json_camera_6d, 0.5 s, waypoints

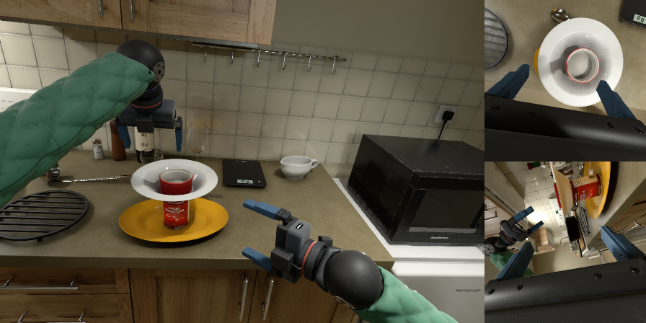R 16 141 561, -79 -24 56, -2 92 38, 110. L -215 -43 657, -13 65 75, 99 5 12, 110. Camera 538, 10 -90 -43
{"right": {"position": [0.016, 0.141, 0.561], "rotation": [0.608, -0.293, 0.738, -0.017, 0.924, 0.381], "gripper": 0.110}, "left": {"position": [-0.215, -0.043, 0.657], "rotation": [-0.040, -0.756, 0.653, 0.991, 0.053, 0.122], "gripper": 0.110}}

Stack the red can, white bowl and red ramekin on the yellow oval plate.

{"right": {"position": [0.016, 0.141, 0.561], "rotation": [0.608, -0.293, 0.738, -0.017, 0.924, 0.381], "gripper": 0.110}, "left": {"position": [-0.275, -0.032, 0.600], "rotation": [-0.039, -0.755, 0.654, 0.991, 0.053, 0.121], "gripper": 0.110}}
